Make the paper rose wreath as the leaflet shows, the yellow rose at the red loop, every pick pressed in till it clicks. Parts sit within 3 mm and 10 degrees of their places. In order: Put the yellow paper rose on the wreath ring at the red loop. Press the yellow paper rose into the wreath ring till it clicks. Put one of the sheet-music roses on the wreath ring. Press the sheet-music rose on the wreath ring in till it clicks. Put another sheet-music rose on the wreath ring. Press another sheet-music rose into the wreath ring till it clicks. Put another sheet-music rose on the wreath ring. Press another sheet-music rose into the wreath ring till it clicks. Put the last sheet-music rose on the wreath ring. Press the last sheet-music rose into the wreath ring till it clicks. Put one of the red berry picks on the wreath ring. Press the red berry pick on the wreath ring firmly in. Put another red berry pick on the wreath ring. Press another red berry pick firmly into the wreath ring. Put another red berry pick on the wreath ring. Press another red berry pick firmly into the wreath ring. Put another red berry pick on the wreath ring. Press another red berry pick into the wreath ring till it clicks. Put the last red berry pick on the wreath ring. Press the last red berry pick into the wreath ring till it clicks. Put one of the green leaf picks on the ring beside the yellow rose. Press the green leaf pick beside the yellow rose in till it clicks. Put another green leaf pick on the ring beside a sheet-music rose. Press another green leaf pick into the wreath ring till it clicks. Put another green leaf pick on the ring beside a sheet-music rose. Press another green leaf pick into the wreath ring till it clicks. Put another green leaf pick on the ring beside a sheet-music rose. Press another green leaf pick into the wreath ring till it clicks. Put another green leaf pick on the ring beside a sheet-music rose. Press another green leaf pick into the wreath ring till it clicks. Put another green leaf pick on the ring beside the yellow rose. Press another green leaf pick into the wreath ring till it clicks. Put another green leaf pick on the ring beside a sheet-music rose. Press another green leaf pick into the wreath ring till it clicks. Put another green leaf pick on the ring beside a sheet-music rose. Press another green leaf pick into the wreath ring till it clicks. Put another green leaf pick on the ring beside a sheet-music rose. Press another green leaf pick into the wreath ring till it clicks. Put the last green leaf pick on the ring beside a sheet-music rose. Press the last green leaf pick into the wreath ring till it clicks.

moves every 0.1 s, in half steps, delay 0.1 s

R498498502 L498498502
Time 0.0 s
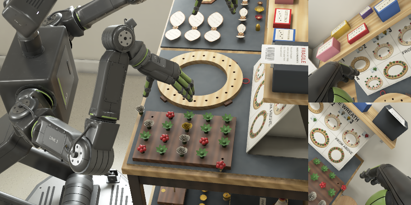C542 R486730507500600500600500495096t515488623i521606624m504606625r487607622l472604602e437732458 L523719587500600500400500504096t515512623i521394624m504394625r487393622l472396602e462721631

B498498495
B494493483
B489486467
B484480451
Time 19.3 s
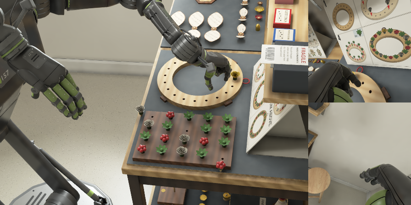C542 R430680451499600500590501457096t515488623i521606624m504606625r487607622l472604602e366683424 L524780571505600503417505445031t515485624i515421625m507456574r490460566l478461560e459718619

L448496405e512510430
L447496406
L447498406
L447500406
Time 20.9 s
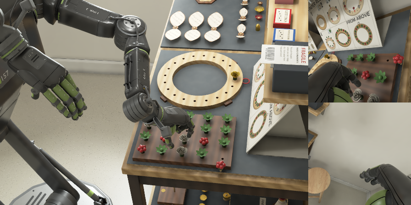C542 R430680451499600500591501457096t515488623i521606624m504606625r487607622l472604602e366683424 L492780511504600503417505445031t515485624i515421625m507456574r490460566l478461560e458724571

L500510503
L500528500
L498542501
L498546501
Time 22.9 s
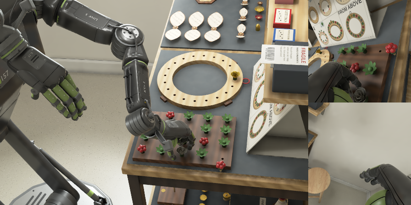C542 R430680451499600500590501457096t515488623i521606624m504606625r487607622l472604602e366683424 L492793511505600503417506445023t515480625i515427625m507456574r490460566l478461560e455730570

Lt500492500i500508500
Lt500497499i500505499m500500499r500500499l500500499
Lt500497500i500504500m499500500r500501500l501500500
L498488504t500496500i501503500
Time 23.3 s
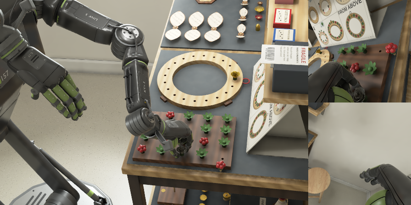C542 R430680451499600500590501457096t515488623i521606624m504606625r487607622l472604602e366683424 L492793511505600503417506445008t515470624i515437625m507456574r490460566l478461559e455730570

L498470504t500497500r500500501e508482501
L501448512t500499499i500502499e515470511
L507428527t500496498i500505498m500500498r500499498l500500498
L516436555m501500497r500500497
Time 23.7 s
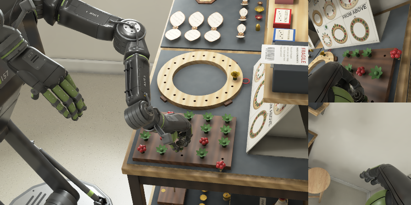C542 R430680451499600500590501457096t515488623i521606624m504606625r487607622l472604602e366683424 L492785513505600503417506445007t515469624i516438625m506456574r490460566l479461559e457727571

L523468586t500495499i500504499l500500497
L529490604m500500497r500500497l500500497e519490594
L530498606t501495499m500500497r500500497e511490597
L530498606m500500497r500500497l500499498e505490594
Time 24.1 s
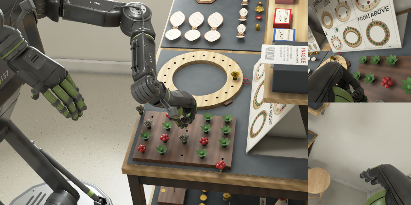C542 R430680451499600500591501457096t515488623i521606624m504606625r487607622l472604602e366683424 L498779531505600503417506445005t515468624i516440625m506456570r490460563l479461556e461723588

L527500605m500500497r500499498e497490594
L529500604e492488591
L530498606e487484590
L530496606m500500499r500499499l500499499
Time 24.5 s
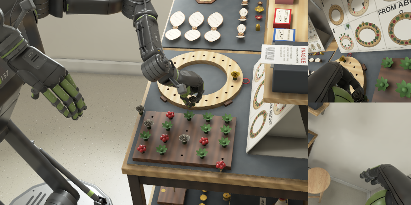C542 R430680451499600500590501457096t515488623i521606624m504606625r487607622l472604602e366683424 L505779557505600503417506445005t515468624i516440625m507456567r490459560l479460554e460719614

L530498606
L529500604
L529498604
L529498604
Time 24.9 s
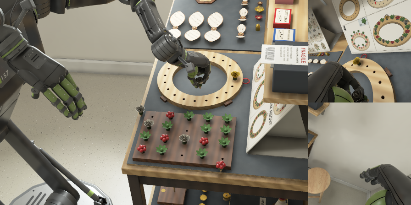C542 R430680451499600500590501457096t515488623i521606624m504606625r487607622l472604602e366683424 L511779577505600503417505445005t515468624i516440625m507456567r490458559l478459554e456717628

L529498604e470480558
L529498604
L529496604
L528498603
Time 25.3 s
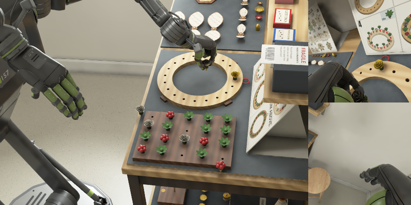C542 R430680451499600500590501457096t515488623i521606624m504606625r487607622l472604602e366683424 L518779603505600503417505445005t515468624i516440625m507456567r490458559l478459554e447713645

L529498604
L528502603
L527512598
L519524572
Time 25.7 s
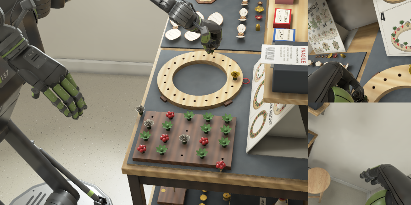C542 R430680452499600500590501457096t515488623i521606624m504606625r487607622l472604602e366683424 L525781625504600503417505445005t515468624i516440625m507456567r490458559l478459554e440712652

L508538536
L499536508e510504490
L497516500e505502494
Le505502497
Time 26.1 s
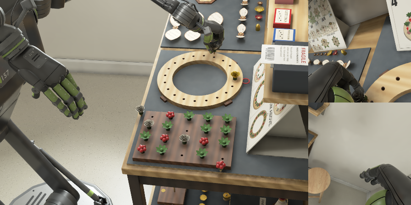C542 R431680452499600500590501457096t515488623i521606624m504606625r487607622l472604602e366683424 L526788630505600503417505445005t515468624i516440625m507456567r490458559l478459554e441713651

hold
L498496497500500500500
hold
L497500500t501494499i501504499m500500499r499500499
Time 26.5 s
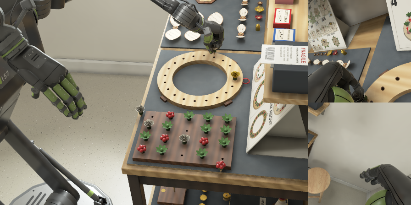C542 R430680452499600500590501457096t515488623i521606624m504606625r487607622l472604602e366683424 L526788630505600503417505444005t515468624i516440625m507456567r490458559l478459554e441713651

L496510501l500500499
L496514501r500499498
L496512501i500505499m500500499
L497508500
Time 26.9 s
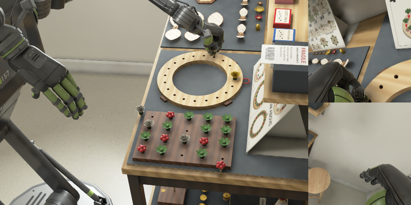C542 R431680452499600500590501457096t515488623i521606624m504606625r487607622l472604602e366683424 L526790630505600503417505444005t516468624i516440625m507456566r490458558l478459553e441713651

L497504500
L497502500
hold
L498500501
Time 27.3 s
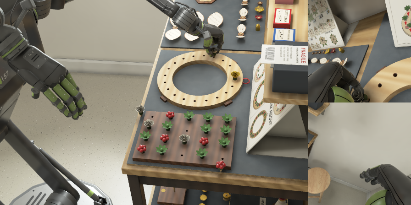C542 R430680451499600500590501457096t515488623i521606624m504606625r487607622l472604602e366683424 L526792630505600503417505444004t516467624i516440625m507456565r490458557l477459553e441714650

L498502501i500505499
L499502498
L499502498t500495499
L497500500
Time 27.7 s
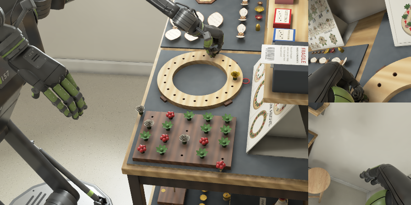C542 R431680452499600500590501457096t515488623i521606624m504606625r487607622l472604602e366683424 L526793630505600503417505445003t516466624i516441625m507456565r490457557l478459553e441714650

hold
hold
hold
hold
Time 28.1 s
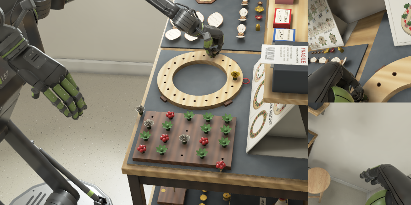C542 R430680451499600500590501457096t515488623i521606624m504606625r487607622l472604602e366683424 L526793630505600503417505445004t516467624i517440625m507456565r491458557l477459553e442714650

Lt501496499i500504499
Lt500498500i500501500l501500500
Lt500501500i500499500l500500501
Lt500503500i500497500l500500501
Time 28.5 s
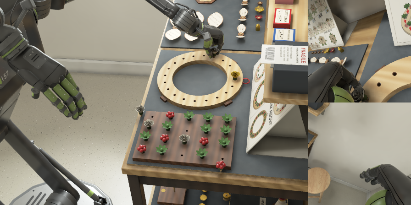C542 R431680451499600500590501457096t515488623i521606624m504606625r487607622l472604602e366683424 L526793630505600503417505444006t516469625i517440625m507456565r490458557l477459553e442714650

Lt500504500i500495500l501500500
Lt500517500i499481500m500501503r500501504l501501502
Lt500514500i499484500m500501505r500502505l501501503
Lm500500506r500501504l500500503
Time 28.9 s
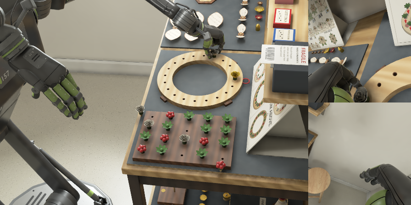C542 R431680452499600500590501457096t515488623i521606624m504606625r487607622l472604602e366683424 L526793630505600503417505444025t516481625i516425625m507457568r490459560l478460555e442714650

Li499497500m500500506r499500503l500500503
Lr500500502
Lr500500502
Lm499500501r500500502l501500501
L499496498r500500502
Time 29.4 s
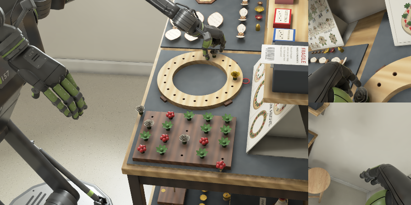C542 R431680452499600500590501457096t515488623i521606624m504606625r487607622l472604602e366683424 L526793630505600503417505444030t515485624i515422625m507457573r490459564l478460558e442714650

L498484497l501500501
L497472495r500501501
L495462496l500501501
L491460494
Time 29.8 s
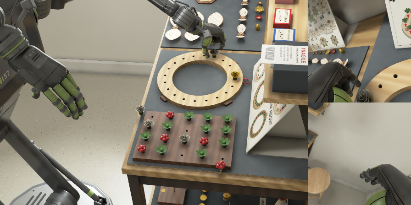C542 R431680452499600500590501457096t515488623i521606624m504606625r487607622l472604602e366683424 L526788630505600503417505444030t515485624i515422625m506457574r490460566l479460559e441713651

L474472484
L460488474
L468500478
L483506490
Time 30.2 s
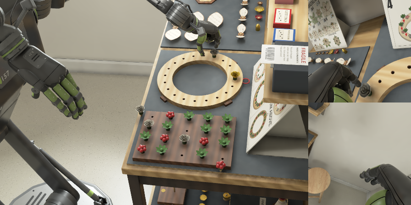C542 R430680452499600500590501457096t515488623i521606624m504606625r487607622l472604602e366683424 L520785626505600503417505445030t515485624i515422625m506457574r490460566l478461559e439712654

L492510496
L496510498
L497508500
hold
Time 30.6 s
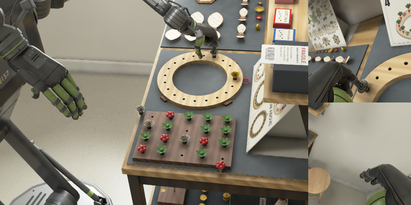C542 R430680451499600500590501457096t515488623i521606624m504606625r487607622l472604602e367683424 L519787625505600503417506444030t515485624i515422625m506457574r490460566l478461559e438712654

L497506500500500503500
Li501500500
hold
L496502498
L493482490
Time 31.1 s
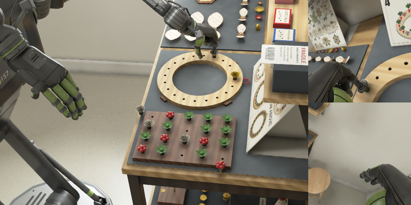C542 R430680451499600500590501457096t515488623i521606624m504606625r487607622l472604602e367683424 L519787625505600503417506444030t515485624i515422625m506457574r490460566l478461559e439712653

L493462476
L486460444
L474472411
L470486394e537506459
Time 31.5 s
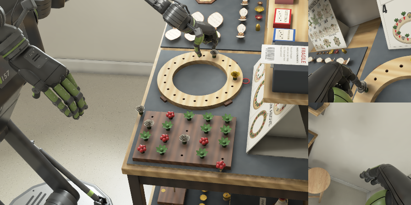C542 R431680452499600500590501457096t515488623i521606624m504606625r487607622l472604602e366683424 L517781617504600503417505444030t515485624i515422625m506457574r490460566l478461559e441712651

L472494393
L473498392
L472500393
L472496393
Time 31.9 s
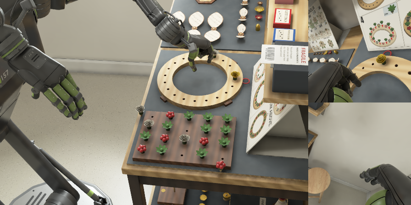C542 R431680451499600500590501457096t515488623i521606624m504606625r487607622l472604602e366683424 L511780593504600503417505444030t515485624i516422625m506457574r490460566l478461559e450715640

L470496394e541514425
L471498391e539514419
L472496393e534516416
L473498395e528520410
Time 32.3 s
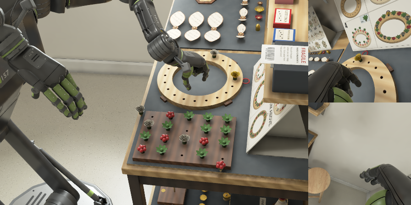C542 R430680451499600500590500457096t515488623i521606624m504606625r487607622l472604602e366683424 L506780572504600503417505444030t515485624i516422625m506457574r490460566l478461559e456718627

L473496395e523516406
L470498394e517514403
L470498394e512510402
L474498396
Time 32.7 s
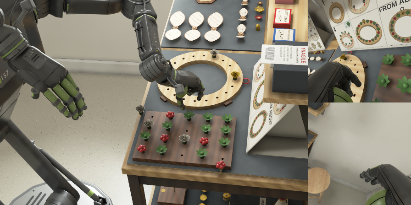C542 R430680451499600500590501457096t515488623i521606624m504606625r487607622l472604602e366683424 L501780549504600503417505444030t515485624i516422625m506457574r490460566l478461559e461721607

L476496402
L478498423
L484498445
L492498474
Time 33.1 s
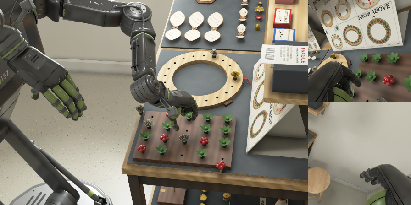C542 R430680451499600500590501457096t515488623i521606624m504606625r487607622l472604602e366683424 L495780528504600503417505444030t515485624i516422625m506457574r490460566l478461559e461724588

hold
hold
hold
hold
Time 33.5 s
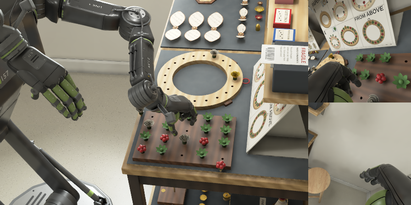C542 R430680451499600500590501457096t515488623i521606624m504606625r487607622l472604602e366683424 L494780524504600503417505444030t515485624i516422625m506457574r490460566l478461559e461724584

L500518503
L498538504
L497548502e493518493
L497546502
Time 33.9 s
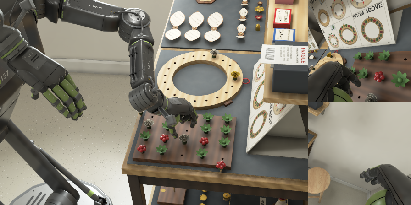C542 R430680451499600500590501457096t515488623i521606624m504606625r487607622l472604602e366683424 L494785524504600503417505444030t515485624i516422625m506457574r490460566l478461559e460727583

L498538501
L498526501
L498510501
L498502504
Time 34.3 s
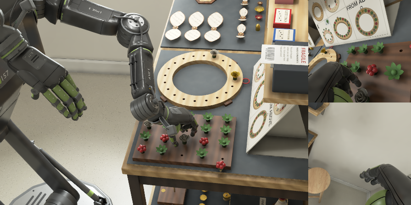C542 R430680451499600500590501457096t515488623i521606624m504606625r487607622l472604602e366683424 L494793524504600503417505444030t515485624i516422625m506457574r490460566l478461559e458730583

hold
L500498503
Lt500494500i500506500
Lt500488500i500512500
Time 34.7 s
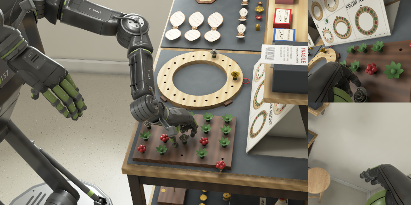C542 R430680451499600500590501457096t515488623i521606624m504606625r487607622l472604602e366683424 L494793524504600503417505444030t515485624i516422625m506457574r490460566l478461559e458730583

Lt499488500
Lt500489500i500511500
Lt500498500i500503500
Lt500496499i500506499m500500499r500500499l501500499
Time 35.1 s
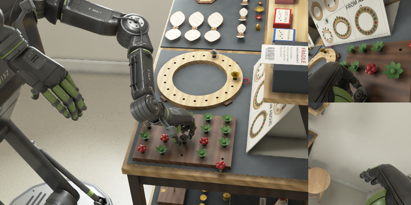C542 R430680451499600500590501457096t515488623i521606624m504606625r487607622l472604602e366683424 L494793524504600503417505444010t515471624i516435626m506457574r490460566l478461559e458730583

L500494503t500497500i500505500m500500501r500500501l501500500
L500478503i500504500
L499460506t500497500i499500500r500500501
L497438519i500503499m500499500r500500499
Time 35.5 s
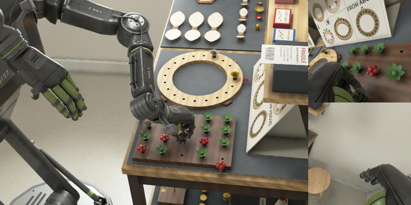C542 R430680451499600500590501457096t515488623i521606624m504606625r487607622l472604602e366683424 L494790524504600503417505444007t515470625i516438626m506457574r490460566l479461559e459729583

L497428541t500496498i500505498m500500497r500500497l500500498e516466545
L497450573e514470573
L495480601t500495499i501505499m500500497r500500497l500500497e506484593
L494496614t500494499m500500497r500500497e497492604
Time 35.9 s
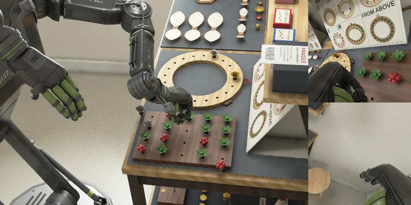C542 R430680451499600500591501457096t515488623i521606624m504606625r487607622l472604602e366683424 L494779536504600503417505444005t515469624i516440624m506457572r490460564l479461558e462723593

L494500614500500500500i500503500m500500497r500500497l501500498e488492606
L494498611m500500497l500499498e480490604
L494498611e473484602
L493498609t501495499m500500497r500499498e466482599
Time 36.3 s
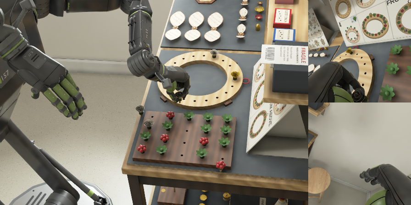C542 R430680451499600500591501457096t515488623i521606624m504606625r487607622l472604602e366683424 L493779560505600502417505444005t515468624i515439625m506456569r490460561l479460555e459721617

L493498609e460478596
L492498611
L492498611
L493500609
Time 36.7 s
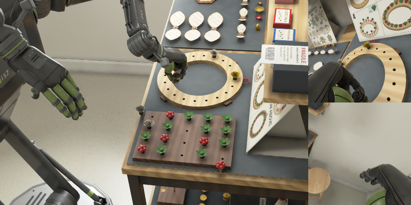C542 R430680451499600500590501457096t515488623i521606624m504606625r487607622l472604602e366683424 L491779584505600502417505444006t515468624i515439625m506456566r490459559l478460554e450716639

L493498609
L493498609
L493500609
L494506604
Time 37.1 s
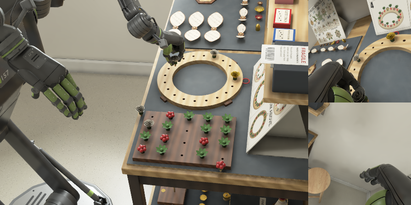C542 R430680451499600500590501457096t515488623i521606624m504606625r487607622l472604602e366683424 L490779609504600503417505444006t515468624i515439625m506456566r490459559l478460554e435710657

L493516595
L495532559
L496542522
L498528501
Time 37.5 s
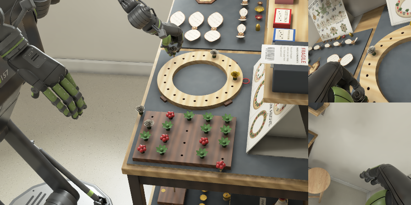C542 R430680452499600500590500457096t515488623i521606624m504606625r487607622l472604602e366683424 L489785625504600503417505445006t515468624i515439625m506456566r490459559l478460554e423705665

L499508498
hold
hold
hold
